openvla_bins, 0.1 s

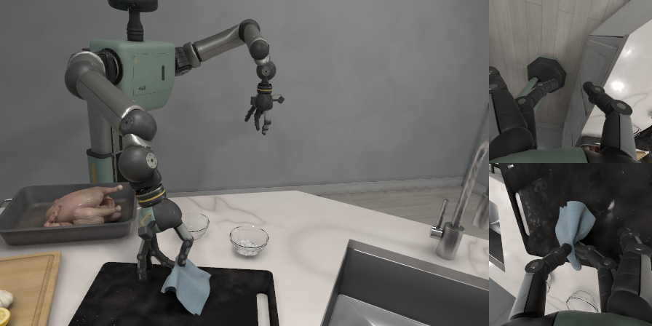R -148 216 769, 30 92 25, -95 28 8, 1, tips 0 -7 145, 23 78 145, 0 11 147, -23 77 145. L 68 -142 1429, -7 93 37, 38 37 -85, 40, tips 0 30 145, 23 -103 129, 0 -28 147, -23 -102 129. Camera 593, 7 -93 -37

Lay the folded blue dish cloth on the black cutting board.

118 131 129 132 126 131 0 128 128 128 128 128 128 128 128 128 128 128 128 128 128 128 128 128 128 81 128 128 128 128 128 128 128 128 128 128 128 128
